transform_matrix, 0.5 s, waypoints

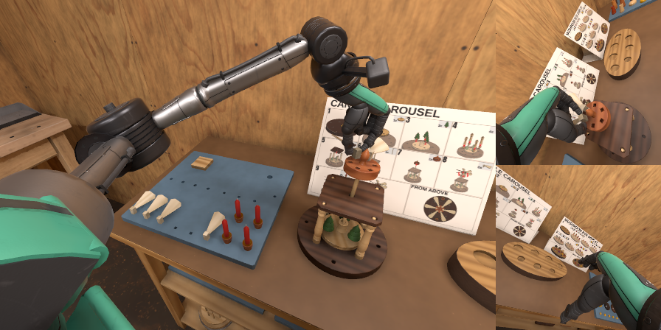R 382 -415 332, 25 0 -97, 97 0 25, 96, tips 15 -12 123, 21 106 124, 4 106 125, -13 107 122, -28 104 102. L 545 118 261, -2 1 -100, -79 61 2, 8, tips 15 -31 124, 15 -63 126, 7 -44 68, -10 -42 60, -22 -40 55. Base. Head 36 32. Camera 108 53 508, 64 50 -58, 59 -80 -5
right matrix: -0.002 0.967 0.254 0.382 1.000 0.003 -0.003 -0.415 -0.004 0.254 -0.967 0.332; gripper: 0.096; thumb: 0.015 -0.012 0.123; index: 0.021 0.106 0.124; middle: 0.004 0.106 0.125; ring: -0.013 0.107 0.122; little: -0.028 0.104 0.102
left matrix: -0.607 -0.795 -0.019 0.545 -0.795 0.607 0.009 0.118 0.004 0.020 -1.000 0.261; gripper: 0.008; thumb: 0.015 -0.031 0.124; index: 0.015 -0.063 0.126; middle: 0.007 -0.044 0.068; ring: -0.010 -0.042 0.060; little: -0.022 -0.040 0.055
base: 0.000 0.000 0.000
head: 0.636 0.557

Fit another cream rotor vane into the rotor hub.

left matrix: -0.607 -0.795 -0.019 0.543 -0.795 0.607 0.009 0.120 0.004 0.020 -1.000 0.281; thumb: 0.015 -0.030 0.124; middle: 0.006 -0.044 0.074; ring: -0.010 -0.041 0.065; little: -0.021 -0.039 0.060
